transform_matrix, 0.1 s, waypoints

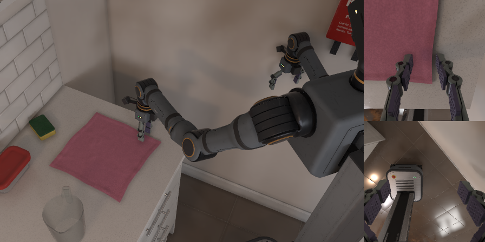R 532 -216 1015, 0 0 -100, 0 -100 0, 106. L 527 392 942, -5 5 -100, 65 -76 -7, 39. Camera -420 700 2177, 59 -29 -76, -37 -93 7
right matrix: 1.000 0.000 -0.002 0.532 0.000 -1.000 -0.002 -0.216 -0.002 0.002 -1.000 1.015; gripper: 0.106
left matrix: 0.761 0.647 -0.048 0.527 0.649 -0.759 0.051 0.392 -0.003 -0.070 -0.998 0.942; gripper: 0.039

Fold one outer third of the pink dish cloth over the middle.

right matrix: 1.000 0.000 -0.001 0.532 0.000 -1.000 -0.001 -0.216 -0.001 0.001 -1.000 1.015
left matrix: 0.755 0.654 -0.046 0.527 0.655 -0.754 0.051 0.392 -0.001 -0.069 -0.998 0.935
